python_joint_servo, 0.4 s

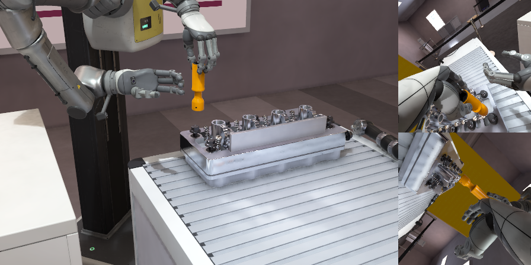R joints 26 103 -103 134 -92 -79 59, 374 -409 273, 91 -42 5, 42 91 2, 63, tips 12 11 134, 25 90 135, 6 90 135, -11 91 132. L joints 118 9 -86 100 -109 64 -88, 397 -260 304, 0 -1 -100, -83 55 -1, 26, tips 15 -31 133, 25 -72 135, 6 -74 136, -11 -68 131. Torso joints 743. Camera 820 -1368 612, -33 86 -39, 94 35 -1
right.servo_j([0.457, 1.791, -1.802, 2.345, -1.602, -1.374, 1.026])
right.gripper.move(0.063)
right.move_thumb(0.012, 0.011, 0.134)
right.move_index(0.025, 0.090, 0.135)
right.move_middle(0.006, 0.090, 0.135)
right.move_ring(-0.011, 0.091, 0.132)
left.servo_j([2.059, 0.166, -1.503, 1.737, -1.905, 1.118, -1.540])
left.gripper.move(0.026)
left.move_thumb(0.015, -0.031, 0.133)
left.move_index(0.025, -0.072, 0.135)
left.move_middle(0.006, -0.074, 0.136)
left.move_ring(-0.011, -0.068, 0.131)
torso.move(0.743)

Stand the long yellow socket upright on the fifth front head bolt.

right.servo_j([0.452, 1.787, -1.803, 2.343, -1.601, -1.388, 1.026])
right.move_thumb(0.013, 0.011, 0.134)
right.move_index(0.025, 0.091, 0.135)
left.servo_j([2.061, 0.176, -1.502, 1.758, -1.899, 1.129, -1.529])
left.gripper.move(0.011)
left.move_thumb(0.016, -0.054, 0.125)
left.move_index(0.023, -0.055, 0.130)
left.move_middle(0.007, -0.063, 0.132)
